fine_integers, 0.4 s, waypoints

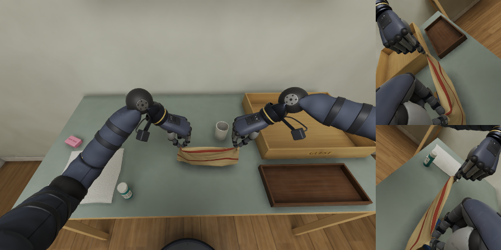R 461 -187 189, 0 2 -100, -2 100 2, 0, tips 15 43 123, 17 56 125, 7 45 63, -10 43 56, -22 42 51. L 460 26 189, 0 -2 -100, -2 100 -2, 0, tips 15 -40 123, 16 -55 124, 7 -45 63, -10 -43 56, -22 -42 51. Base. Head 0 49. Camera 128 0 675, 66 0 -75, 0 -100 0
46057,-18730,18936,353,-31395,-334,0,1503,4253,12273,1667,5648,12518,671,4499,6250,-983,4288,5588,-2197,4182,5101,45955,2566,18946,351,-31401,267,0,1518,-3986,12302,1633,-5467,12445,660,-4532,6288,-999,-4279,5607,-2228,-4174,5127,0,0,0,-6,8500

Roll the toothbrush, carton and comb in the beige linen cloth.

45373,-18751,18698,359,-31391,-326,0,1668,5390,11845,1894,4089,11899,668,4505,6249,-993,4313,5578,-2162,4183,5095,45273,2636,18723,341,-31405,252,0,1648,-5209,11872,1873,-4073,11852,656,-4527,6336,-1006,-4280,5590,-2198,-4175,5125,0,0,5,-2,8499
